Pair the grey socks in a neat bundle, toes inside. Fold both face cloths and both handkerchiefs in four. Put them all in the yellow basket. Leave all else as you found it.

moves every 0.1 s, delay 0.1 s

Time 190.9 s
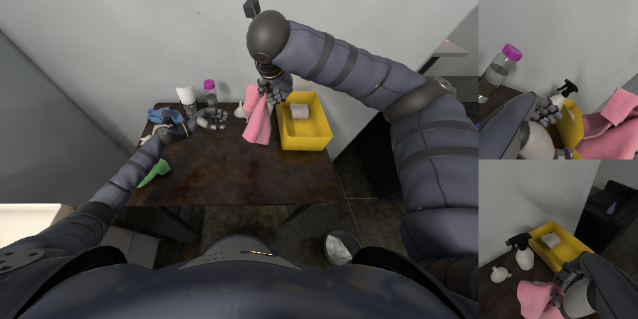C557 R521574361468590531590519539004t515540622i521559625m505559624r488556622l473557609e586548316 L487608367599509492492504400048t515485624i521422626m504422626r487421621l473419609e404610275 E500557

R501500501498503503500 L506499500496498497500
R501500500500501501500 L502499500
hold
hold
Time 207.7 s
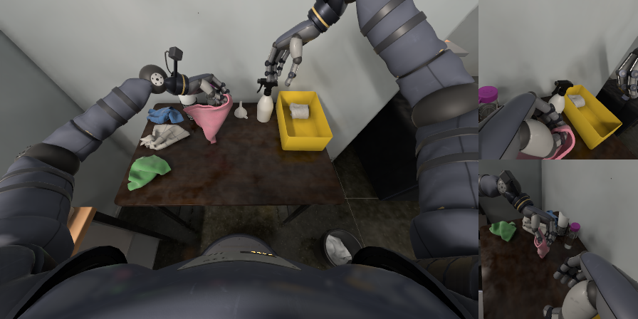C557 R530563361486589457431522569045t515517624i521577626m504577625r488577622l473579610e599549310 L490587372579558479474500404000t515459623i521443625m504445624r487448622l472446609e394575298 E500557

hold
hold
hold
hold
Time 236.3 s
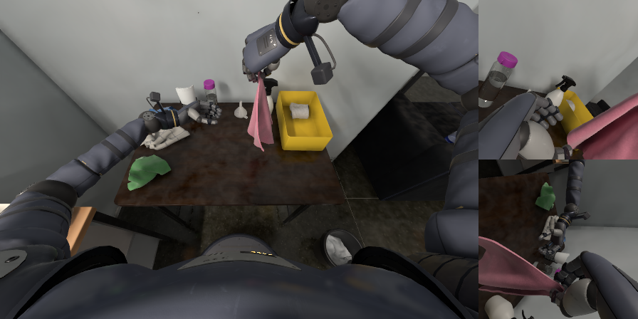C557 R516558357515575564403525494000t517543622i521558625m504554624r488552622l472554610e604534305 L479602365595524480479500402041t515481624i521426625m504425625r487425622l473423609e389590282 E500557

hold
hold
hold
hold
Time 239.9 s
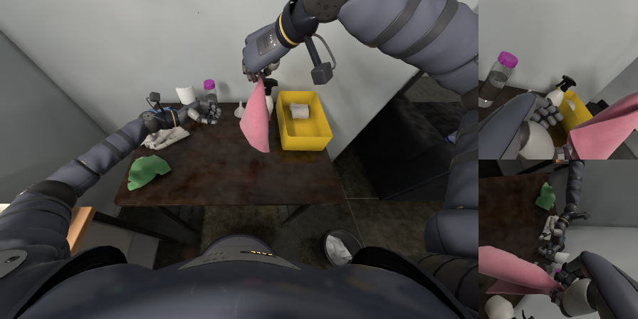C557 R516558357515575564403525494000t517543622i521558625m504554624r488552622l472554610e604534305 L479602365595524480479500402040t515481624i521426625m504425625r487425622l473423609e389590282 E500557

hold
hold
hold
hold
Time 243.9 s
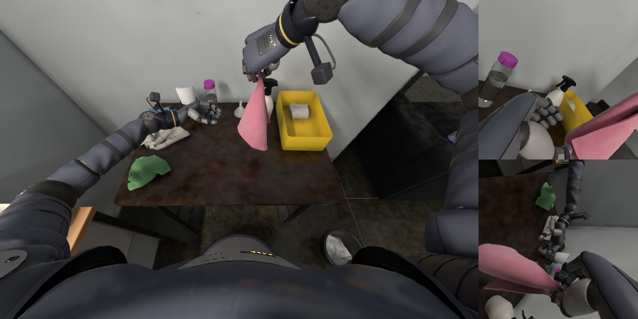C557 R516558357515575564403525494000t517543622i521558625m504554624r488552622l472554610e604534305 L479602365595524480479500402040t515481624i521426625m504425625r487425622l473423609e389590282 E500557

hold
hold
hold
hold
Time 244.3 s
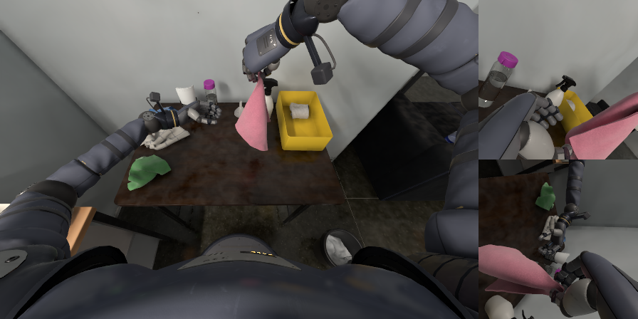C557 R516558357515575564403525494000t517543622i521558625m504554624r488552622l472554610e604534305 L479602365595524480479500402040t515481624i521426625m504425625r487425622l473423609e389590282 E500557

hold
hold
hold
hold
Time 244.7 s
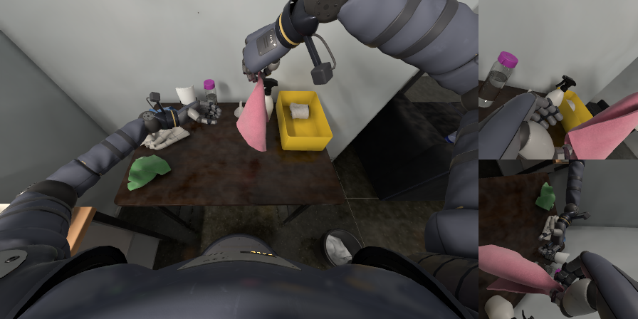C557 R516558357515575564403525494000t517543622i521558625m504554624r488552622l472554610e604534305 L479602365595524480479500402040t515481624i521426625m504425625r487425622l473423609e389590282 E500557

hold
hold
hold
hold
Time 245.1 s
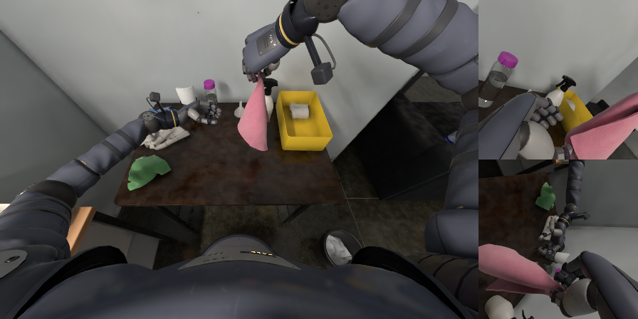C557 R516558357515575564403525494000t517543622i521558625m504554624r488552622l472554610e604534305 L479602365595524480479500402040t515481624i521426625m504425625r487425622l473423609e389590282 E500557

hold
hold
hold
hold
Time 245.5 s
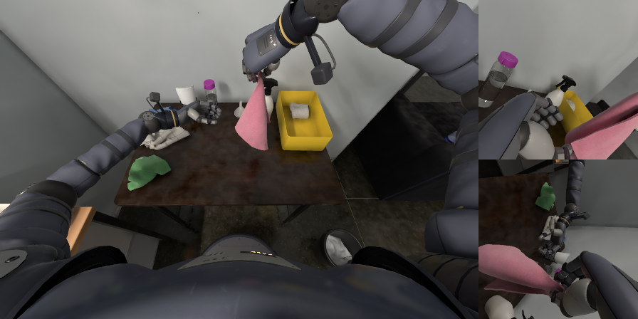C557 R516558357515575564403525494000t517543622i521558625m504554624r488552622l472554610e604534305 L479602365595524480479500402040t515481624i521426625m504425625r487425622l473423609e389590282 E500557

hold
hold
hold
hold
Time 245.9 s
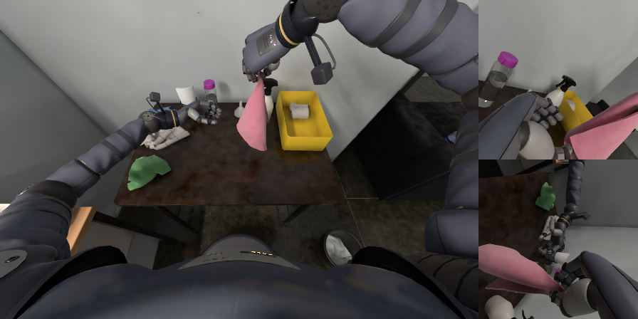C557 R516558357515575564403525494000t517543622i521558625m504554624r488552622l472554610e604534305 L479602365595524480479500402040t515481624i521426625m504425625r487425622l473423609e389590282 E500557

hold
hold
hold
R500500500501498500500 Lt500499500i500501500m500501500r500502500l500501500
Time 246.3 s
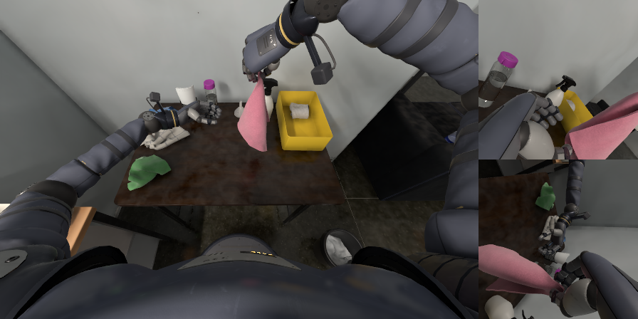C557 R516558357515575564403525494000t517543622i521558625m504554624r488552622l472554610e604534305 L479602365595524480479500402040t515481624i521426625m504425625r487425622l473423609e389590282 E500557

R500500501501495500500 L501501499t500497500m500500501l500502500
R501500502500493500500 Lt501493499i500503500m500501500
R501499502499491500500 L502501498t500499500i500501500
R501499502500490500500 L502502497t500494499i500503499m500503499
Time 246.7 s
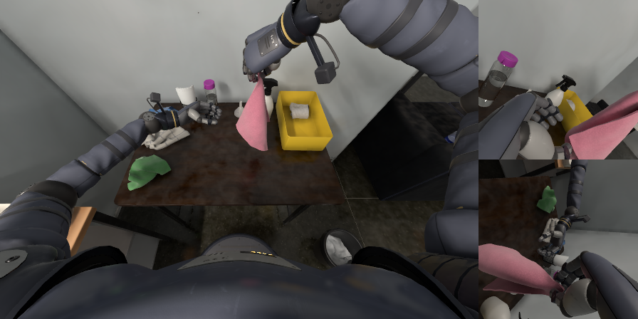C557 R516558358511575565404525488000t517543622i521558625m504554624r488552622l472554610e604535305 L480602365595524480479500402037t515478624i521427625m504426625r487427622l473424609e389591282 E500557

R501500503500489500500e504503498 L501502497t499503501i500500501m500502500
R501500503500489500500 L501502497i500500501
R501499503500489500500 L501502497
R501499503500489500500 L501502497
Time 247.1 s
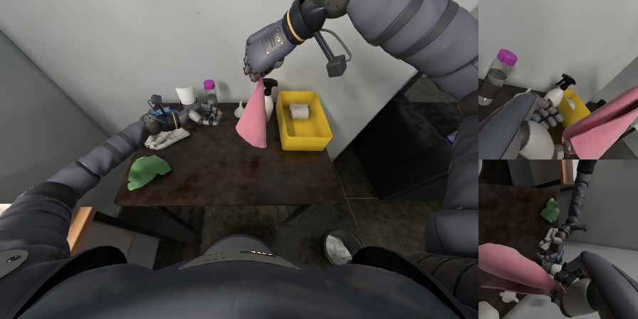C557 R516558359499575566408525470000t517543622i521559625m504554624r488552622l472554610e605537305 L480603363595524480479500402035t515478624i521428626m504428625r487427622l473425609e388591281 E500557

R501499503500489501500 L501501498
R500500503500489500500 L502502498
R501500503500489500500 L502502497
R501500503500489500500 L501502497499500501500
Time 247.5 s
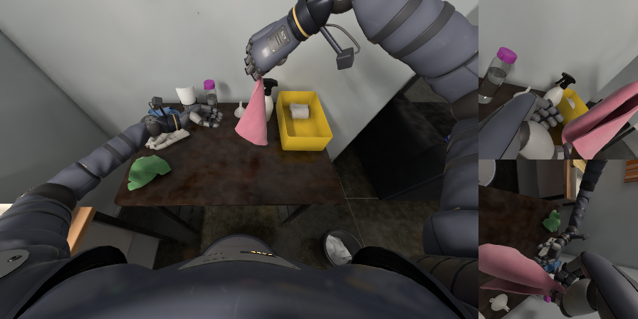C557 R516558361487575565414525455000t517543622i521559625m504554624r488552622l472554610e605540306 L481604362595524480479500402036t515479625i521428626m504428625r487427622l473425609e388592280 E500557

R501500503500489500500 L501502497
R500499503500489500500 L501502497500500500500
R500499504500489500500 L501502497
R500500504500489500500 L502501497
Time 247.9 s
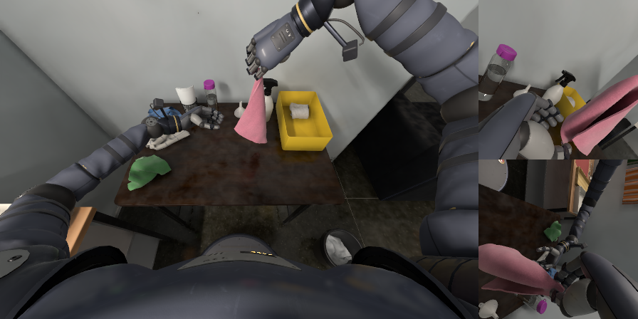C557 R516558362476575562423525441000t517543622i521559625m504554624r488552622l472554610e603542307 L481605361595525480479500402036t515479625i521428626m504428625r487427622l473425609e388592280 E500557

R501499503500489500500 L502502497
R501499503500489500500 L501502497
R500500503500489500500 L501502498
R500500504500489500500e493498504 L501502498
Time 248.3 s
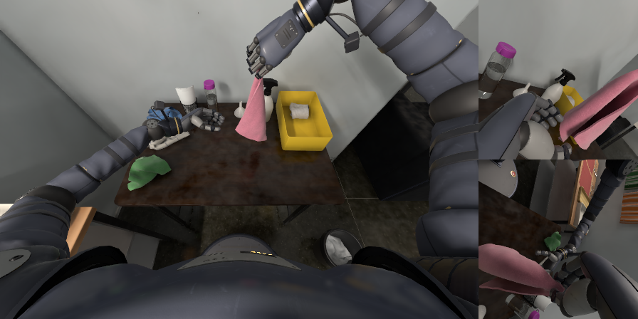C557 R516558363466575557435524428000t517544622i521559625m504554624r488552622l472554610e600544309 L482606360595525480479500402036t515479625i521428626m504428625r487427622l473425609e388592279 E500557

R501499504500489499500 L502502497
R501499504500490499500 L501502497500500501500
R500499503500490500500 L501502497
R500500503500490500500 L501501498
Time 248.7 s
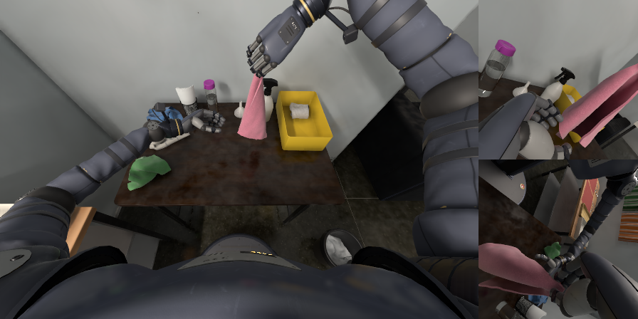C557 R515558365457575550447525419000t517544622i521559626m504554624r488552622l472554610e596543311 L483607359595526480479500402036t515479625i521428626m504428625r487427622l473425609e387592279 E500557

R500500503500491500500 L502501498
R500500503500492500500 L501501498
R501500502500494500500 L501501498
hold
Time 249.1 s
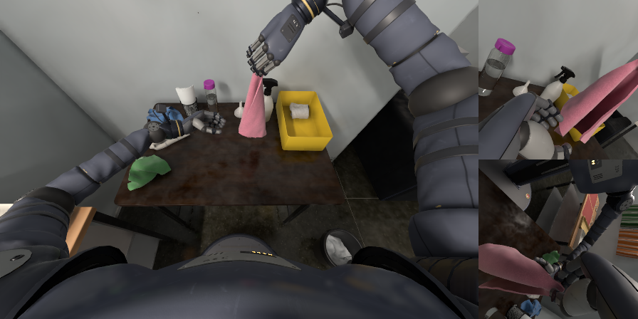C557 R515557366451575545458524413000t517544622i521559626m504554624r488552622l472554610e593543313 L483608358595526480479500402036t515479625i521428626m504428625r487427622l473425609e387592278 E500557

R500499500
hold
hold
hold
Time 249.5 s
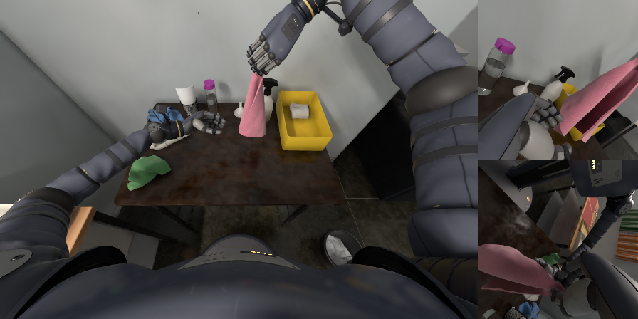C557 R515557366450575543460524412000t517544622i521559626m504554624r488552622l472554610e592543313 L483608358595526480479500402036t515479625i521428626m504428625r487427622l473425609e387592278 E500557

hold
hold
hold
hold
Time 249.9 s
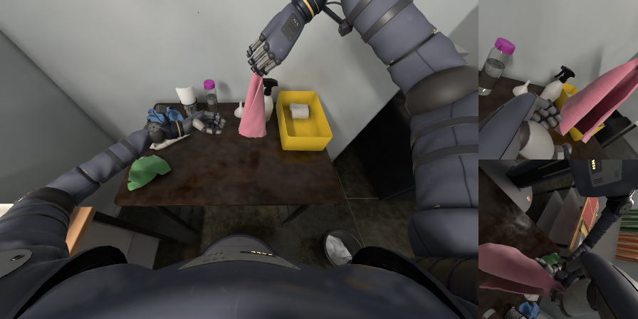C557 R515557366450575543460524412000t517544622i521559626m504554624r488552622l472554610e592543313 L483608358595526480479500402036t515479625i521428626m504428625r487427622l473425609e387592278 E500557

hold
hold
hold
hold
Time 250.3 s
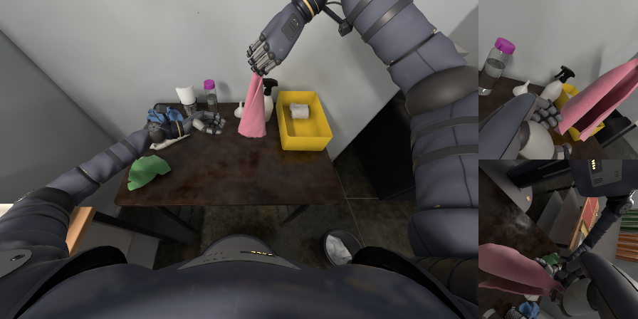C557 R515557366450575543460524412000t517544622i521559626m504554624r488552622l472554610e592543313 L483608358595526480479500402036t515479625i521428626m504428625r487427622l473425609e387592278 E500557

hold
hold
hold
hold
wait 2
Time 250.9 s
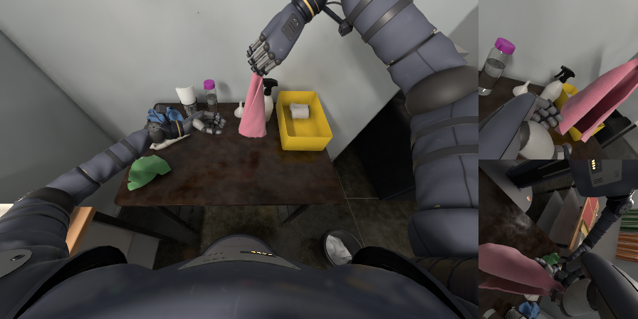C557 R515557366450575543460524412000t517544622i521559626m504554624r488552622l472554610e592543313 L483608358595526480479500402036t515479625i521428626m504428625r487427622l473425609e387592278 E500557

hold
hold
hold
L505498499500502499500t500499500m500501500r500501500l500501500
L510495499500505499500
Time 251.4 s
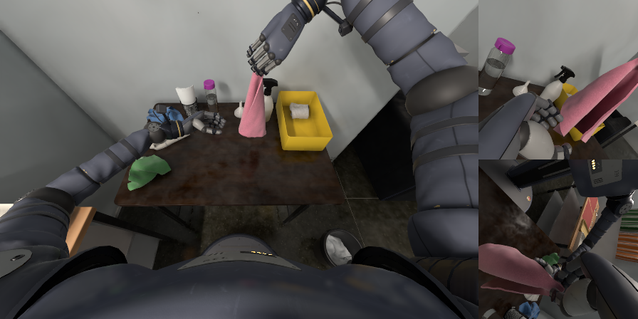C557 R515557366450575543460524412000t517544622i521559626m504554624r488552622l472554610e592543313 L484608358595525479479500402036t515479625i521428626m504428625r487427622l473425609e388593279 E500557

L515494498500506499500l500501500e508499511
L519494497500506498500e509500512
L521496496500505498500
L520498495
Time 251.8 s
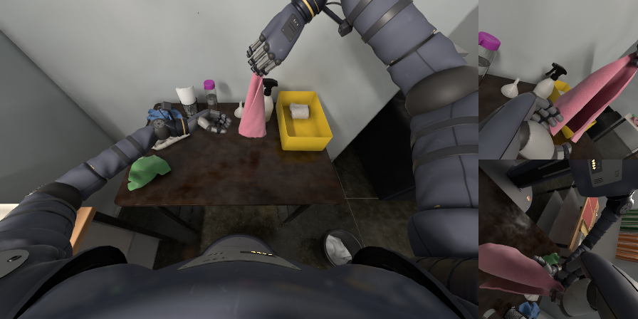C557 R515557366450575543460524412000t517544622i521559626m504554624r488552622l472554610e592543313 L490605357593523472471500404034t515478625i521428626m504429625r487428622l473426609e391593282 E500557

L519499495500501500500
L518501494
L517503495
L514505495
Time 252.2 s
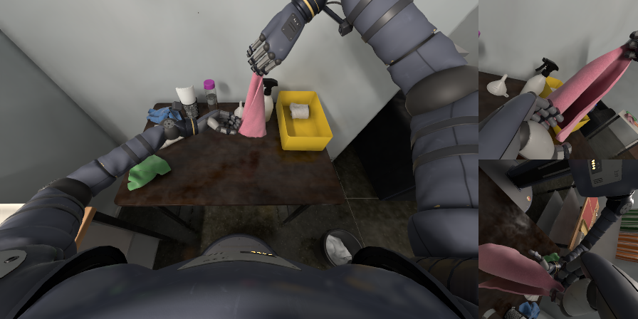C557 R515557366450575543460524412000t517544622i521559626m504554624r488552622l472554610e592543313 L498605354592522469468500405034t515478625i521428626m504429625r487428622l473426609e394594285 E500557

L510504496
L507504497
L504503498
L501501499
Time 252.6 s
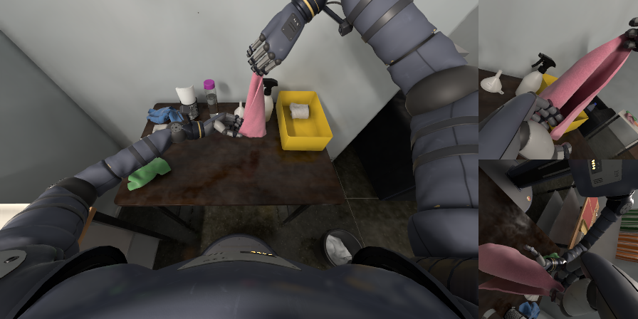C557 R515557366450575543460524412000t517544622i521559626m504554624r488552622l472554610e592543313 L503607352593522469469500405034t515478625i521428626m504429625r487428622l473426609e396595286 E500557

hold
hold
hold
hold
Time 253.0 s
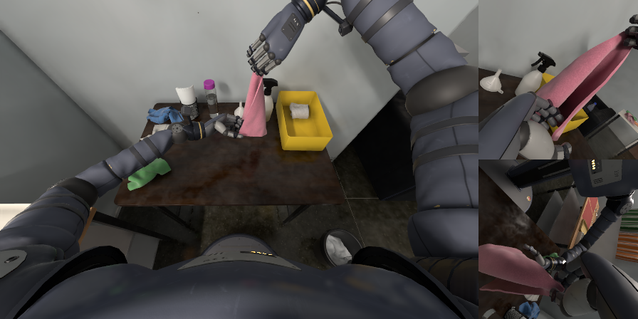C557 R515557366450575543460524412000t517544622i521559626m504554624r488552622l472554610e592543313 L503607352593523469469500405034t515478625i521428626m504429625r487428622l473426609e396595286 E500557

hold
hold
hold
hold
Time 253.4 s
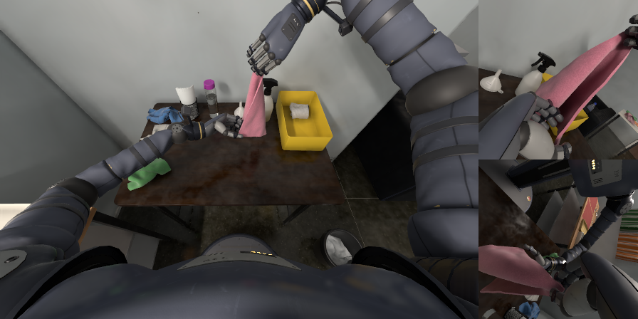C557 R515557366450575543460524412000t517544622i521559626m504554624r488552622l472554610e592543313 L503607352593523469469500405034t515478625i521428626m504429625r487428622l473426609e396595286 E500557

hold
hold
Lt500494500i500506500m500505501r500505500l500505500
Lm500505501
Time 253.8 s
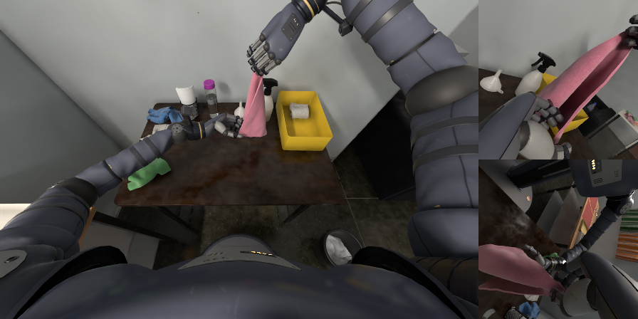C557 R515557366450575543460524412000t517544622i521559626m504554624r488552622l472554610e592543313 L503607352593523469469500405034t515478625i521428626m504429625r487428622l473426609e396595286 E500557

Lt500498500i500503500m500502500r500506500l500505500
Lt500498500i500502500m500502500r500504500l500505500
Lt500495500i500507500m500506500r500505500l500505500
Lm500506500r500505500l500505500
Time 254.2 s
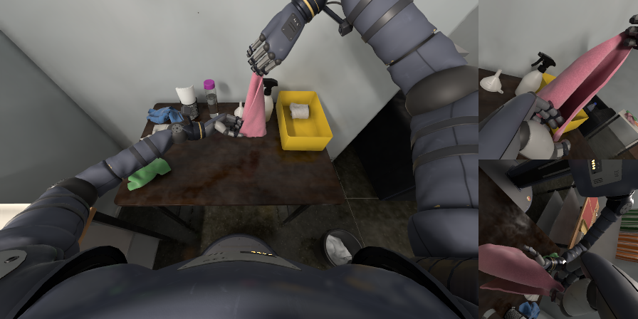C557 R515557366450575543460524412000t517544622i521559626m504554624r488552622l472554610e592543313 L503607352593523469469500405026t515474625i521433626m504433626r487435622l472432609e396595286 E500557

Lt500495499m500505499l500504500
Lt500496499i500504499r500507500l500508500
Lt500499500r500504500l500505500
Lt500497500i500506499m500505500r500505500l500506500
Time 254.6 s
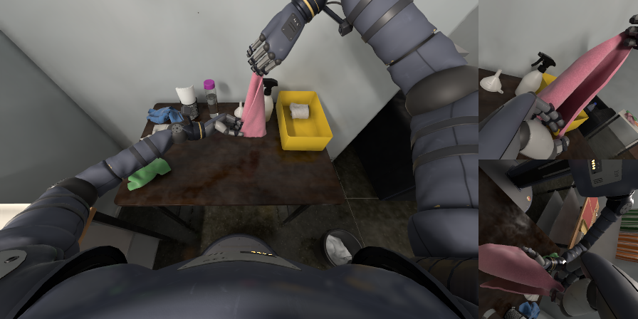C557 R515557366450575543460524412000t517544622i521559626m504554624r488552622l472554610e592543313 L503607352593523469469500405012t515467624i521440626m504439625r487440622l472438609e396595286 E500557

Li500505500r500505500l500506500
Lt500496500m500505500r500505500l500506500
Lt500496500i500504500m500505500r500506500l501506500
Lt500496500i500505500m500505500r500506500l501505500
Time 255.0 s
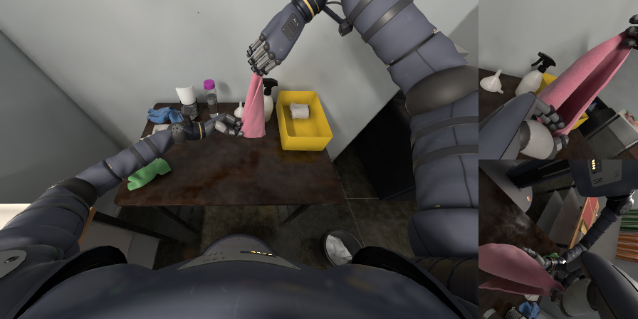C557 R515557366450575543460524412000t517544622i521559626m504554624r488552622l472554610e592543313 L503607352593523469469500405003t515464624i521446625m504445625r487448622l472447610e396595286 E500557

Lt500495500m500505500
Lt500494500i500506499m500506500
Lt500492499m500506499
Lt500491497i500506498m500504498
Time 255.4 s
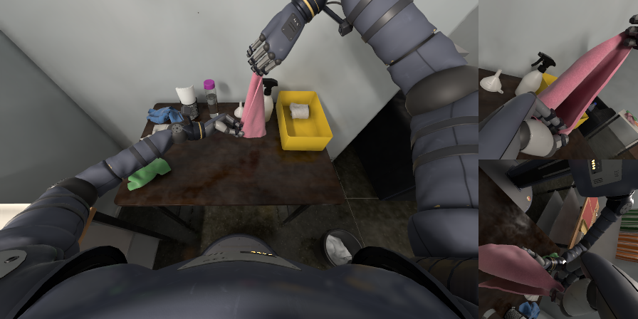C557 R515557366450575543460524412000t517544622i521559626m504554624r488552622l472554610e592543313 L503607352593523469469500405001t515464626i521448626m504448627r487453622l473451610e396595286 E500557

Lt501485495i499510497m501505497
Lt501480492i498512495m501506496
Lt501480493
Lm500506497
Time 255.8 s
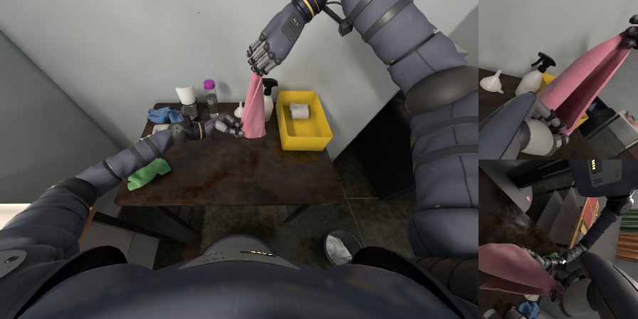C557 R515557366450575543460524412000t517544622i521559626m504554624r488552622l472554610e592543313 L503607352593523469469500405000t515464626i521451625m504449626r487453622l473451610e396595286 E500557

hold
hold
hold
hold
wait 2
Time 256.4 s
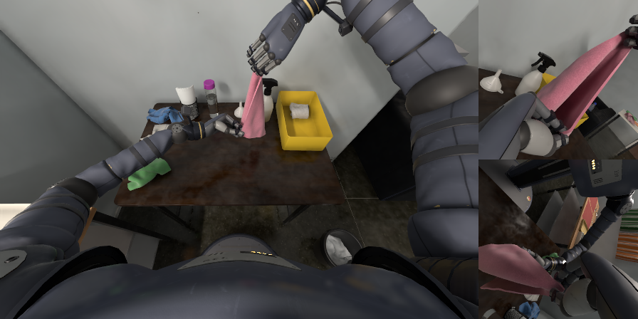C557 R515557366450575543460524412000t517544622i521559626m504554624r488552622l472554610e592543313 L503607352593523469469500405000t515464626i520451625m503450626r487453622l473451610e396595286 E500557

hold
hold
hold
hold
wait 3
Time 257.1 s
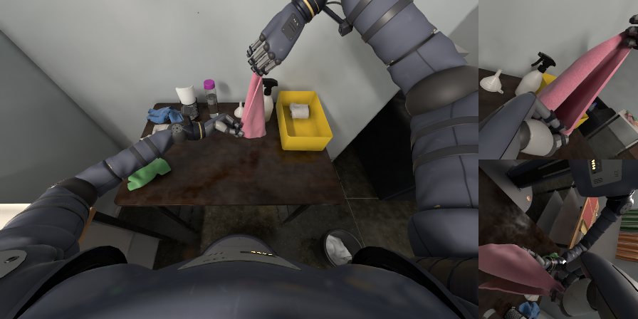C557 R515557366450575543460524412000t517544622i521559626m504554624r488552622l472554610e592543313 L503607352593523469469500405000t515464626i520451625m503450626r487453622l473451610e396595286 E500557

hold
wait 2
Lt501484495i500506498m501502499r500497500l499497500
Lt501496498i501492502m500493500r500489501l499491500
Lt500507499i501485501m500484501r500485500l499484500
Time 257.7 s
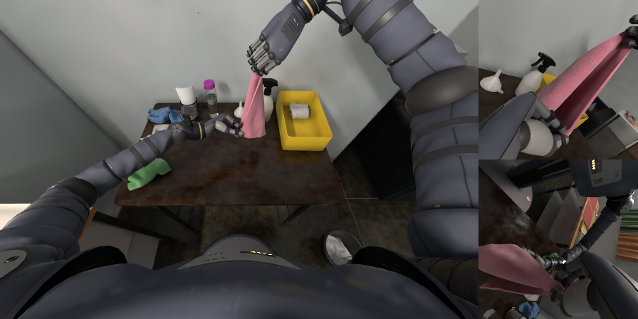C557 R515557366450575543460524412000t517544622i521559626m504554624r488552622l472554610e592543313 L503607352593523469469500405000t515464626i521451625m504450626r487451622l472450610e396595286 E500557

Lt500510499i500483500m500487500r500482501l500485500
Lt500512500i500489498m500488500r500489499
Lt500506500i500492499m500495499l501493500
Li500497500
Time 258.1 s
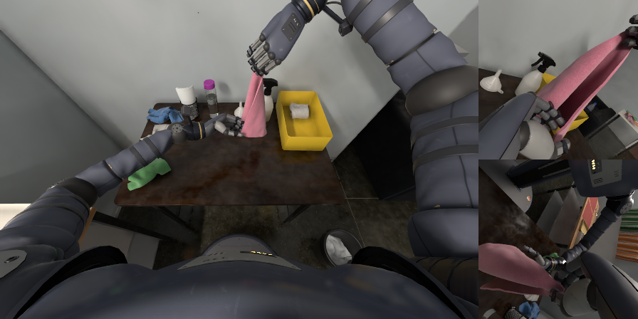C557 R515557366450575543460524412000t517544622i521559626m504554624r488552622l472554610e592543313 L503607352593523469469500405024t515473625i521435625m504434626r487433622l472434610e396595286 E500557

hold
hold
hold
L502500499
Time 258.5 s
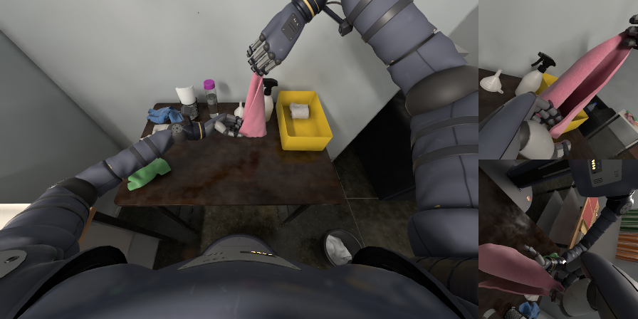C557 R515557366450575543460524412000t517544622i521559626m504554624r488552622l472554610e592543313 L503607352593523469469500405027t515474624i521432625m504433625r487433621l473430610e396595286 E500557

L504500497
L506500497
L506500497
L504500498
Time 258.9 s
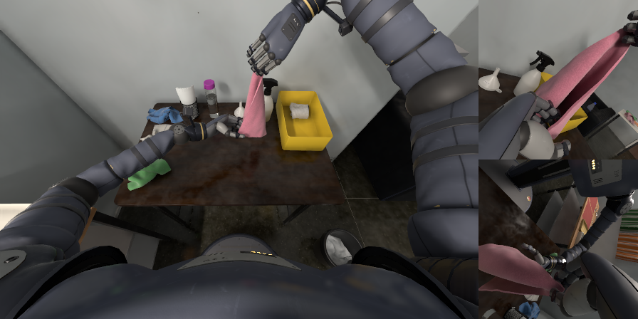C557 R515557366450575543460524412000t517544622i521559626m504554624r488552622l472554610e592543313 L505607351593523469469500405027t515474624i521432625m504433625r487433621l473430610e397595286 E500557

hold
hold
hold
hold
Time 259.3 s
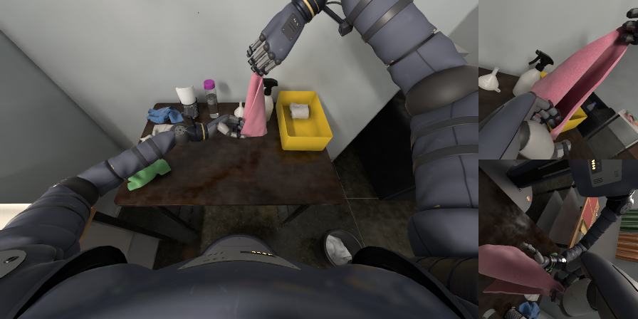C557 R515557366450575543460524412000t517544622i521559626m504554624r488552622l472554610e592543313 L506607351593523469469500405027t515474624i521432625m504433625r487433621l473430610e397595287 E500557

hold
hold
hold
hold
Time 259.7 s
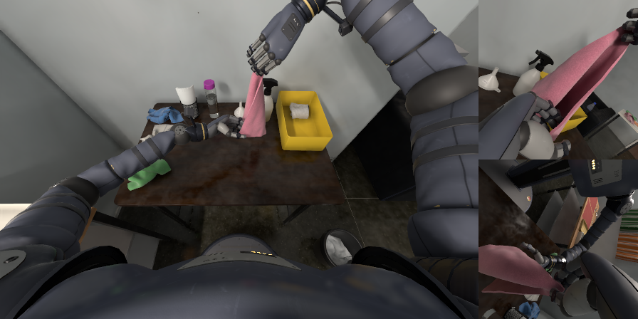C557 R515557366450575543460524412000t517544622i521559626m504554624r488552622l472554610e592543313 L506607351593523469469500405027t515474624i521432625m504433625r487433621l473430610e397595287 E500557

hold
hold
Lt500498500i500502500m500502500r500505500l500505500
Lt500494499i500503500m500501500l500506500
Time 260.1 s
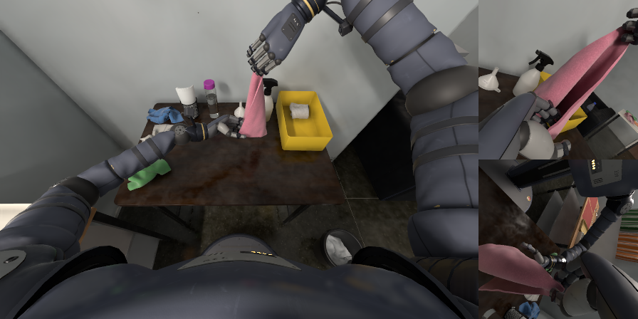C557 R515557366450575543460524412000t517544622i521559626m504554624r488552622l472554610e592543313 L506607351593523469469500405026t515474624i521433625m504433625r487434621l473431610e397595287 E500557

Lt500497500i500502500m500501500r500501500l500502500
Lt500497500i500502500m500501500r500503500l500503499
Lt500493498i500504499m500502499r500503500
Lt499500500i500501500m501500500r500502500l500501500
